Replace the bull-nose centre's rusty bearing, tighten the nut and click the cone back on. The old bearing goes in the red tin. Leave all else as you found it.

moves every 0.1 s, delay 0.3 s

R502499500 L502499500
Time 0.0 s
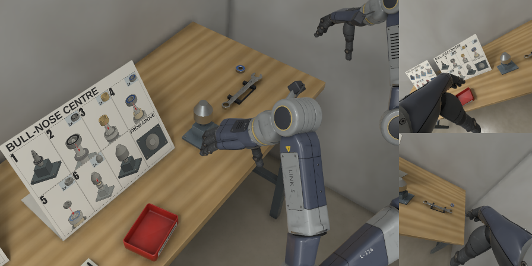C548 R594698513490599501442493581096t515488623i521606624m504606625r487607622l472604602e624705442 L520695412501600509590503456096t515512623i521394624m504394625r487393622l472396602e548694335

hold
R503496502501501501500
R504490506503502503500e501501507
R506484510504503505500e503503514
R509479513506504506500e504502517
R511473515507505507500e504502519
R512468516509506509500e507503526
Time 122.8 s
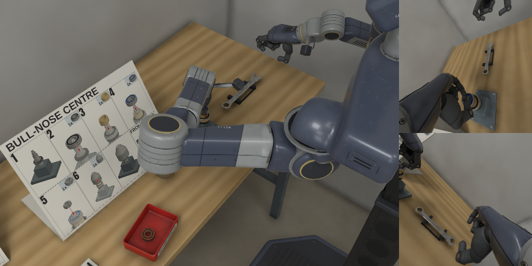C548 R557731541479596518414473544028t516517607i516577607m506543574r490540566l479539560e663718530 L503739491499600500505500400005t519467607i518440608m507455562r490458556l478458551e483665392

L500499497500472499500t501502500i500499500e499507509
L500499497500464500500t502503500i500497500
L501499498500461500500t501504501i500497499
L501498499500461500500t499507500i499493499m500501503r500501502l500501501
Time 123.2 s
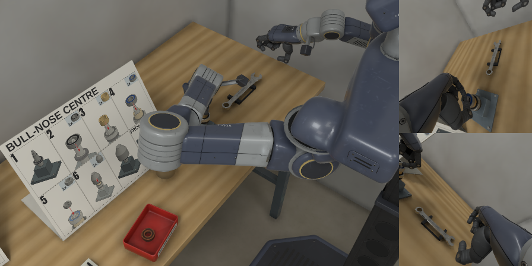C548 R557731541479596518414473544028t516517607i516577607m506543574r490540566l479539560e662718530 L503739490500600500524500403006t518468607i518439609m507455562r490458556l478458551e483664393

L502498499500462500500t499505499i499493499m500501506r501503503l501502505e502505538
L502499499500462500500t499502499i500496500r500501506l500501504
L502500499499461501500m500500506r500501504l501502504e508506544
L502501499499461500500t499500500i500501500m500500506r500500503l500501504
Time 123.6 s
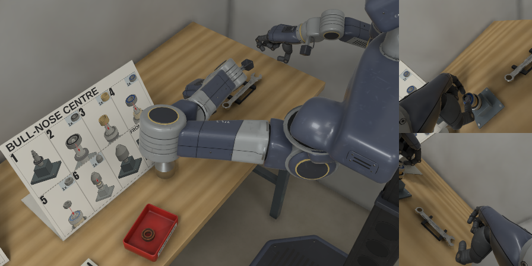C548 R556731541479596518414473543028t516517607i516577607m506543574r490540566l479539560e662718530 L503739490501600500573500432014t518474607i517433608m507455564r490459557l478459551e483670403

L502500499500462500500t499500500m500501505r500500502l501501504e511509537
L503500498499462500500r500500502e514501537
L503501498499461500500r500500502e516485535
L502501499500463500500r500500502l500500501e518477532
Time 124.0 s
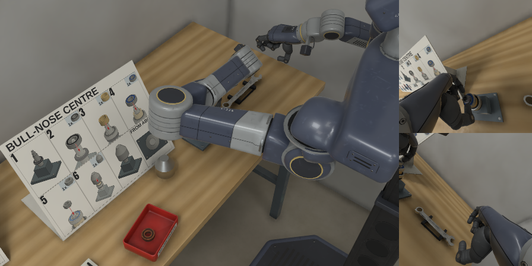C548 R557731541479596518414473544028t516517607i516577607m506543574r490540566l479539560e662718530 L503739490500600501599500484016t517475607i517431608m507456572r490460562l478461557e485673420

L501499500500469500500r500500502e516477524
L501499499500477499500e513482517
L500500499500488499500
L500500498500496500500
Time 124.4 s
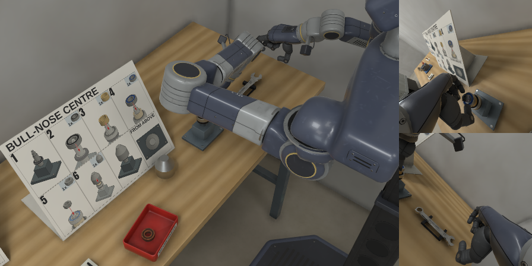C548 R557731541479596518414473543028t516517607i516577607m506543574r490540566l479539560e663717530 L504739490500600500589500545016t517475607i517431608m507457574r490460565l479461559e494666437

hold
hold
Lt500496500i500504500
Lt500495500i500505500
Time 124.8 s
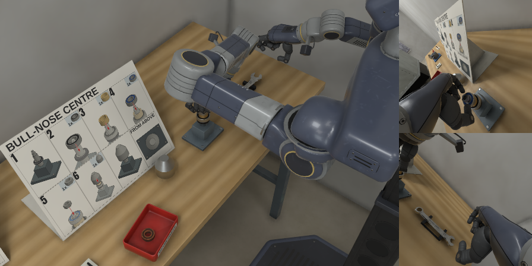C548 R557731541479596518414473544028t516517607i516577607m506543574r490540566l479539560e663717530 L504740490500600500584500555016t517475607i517431608m507457574r490460566l479461560e495664439

Li501505500
Li501505500
Lt500499500i500505500
Lt500498500i500505500
Lt501497500i500499500
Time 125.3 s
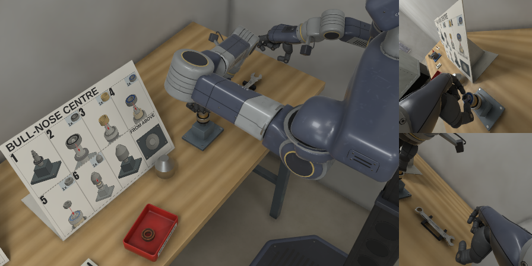C548 R557731541479596518414473544028t516517607i516577607m506543574r490540566l479539560e663717530 L504740490500600500584500554009t517471607i518436608m507457574r490460566l479461560e495664439

Lt501496500
Lt501497498i501505498
Lt501489493i503515492m500500498r500499498l500499498
Lt502481488i505522486m500500497r500500497l501500497
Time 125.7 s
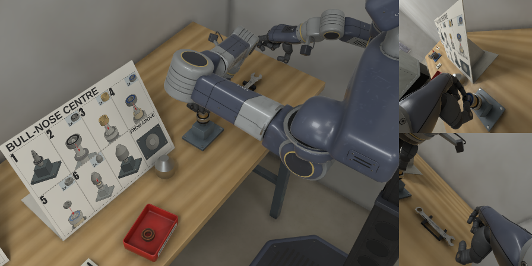C548 R556731541479596518414473543028t516517607i516577607m506543574r490540566l479539560e663717530 L504740490500600500584500554006t517469607i518439608m507457574r490460566l479461560e495664439

Lt503479487i505523484m500500497r500500497l501499497
L500499500500502500500t502478486m500500497r500500497l501499497
L500499499500509500500i505523484m500500497r500500497
L500499499500517500500m500500497r500500497l500500498e497491492
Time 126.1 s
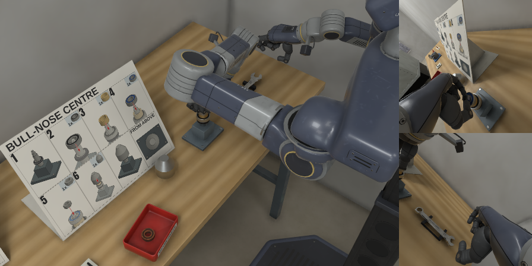C548 R556731541479596518414473543028t516517607i516577607m506543574r490540566l479539560e663717530 L504740490500600500584500554004t518467606i519439608m507457572r490460564l479461558e495664439

L500500499500526500500m500500497r500500497l500500498
L499500499500533500500
L499500500500536500500i505524483m500500497r500499497l500499498e491487477
L500500500500537500500
